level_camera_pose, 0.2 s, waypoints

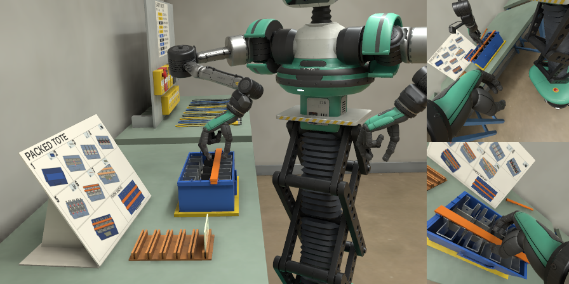R -4 375 1293, -1 100 -4, -100 -1 7, 29, tips 15 25 125, 24 69 125, 7 69 125, -10 41 64, -22 40 57. L 407 337 1101, -1 100 4, 88 3 -48, 23, tips 15 -28 124, 24 -66 125, 6 -66 125, -10 -40 66, -21 -39 59. Base. Camera 507, -1 25 97, 100 4 0
R499594573499600496400499507029t500500500i500500500m500500500r500500500l500500500 L602584525499600504588503452023t500500500i500500500m500500500r500500500l500500500 B500500500

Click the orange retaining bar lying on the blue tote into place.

R499593573499600496400499507030i500501500r500500503l501500502 L602584525499600503588502452023r500500499
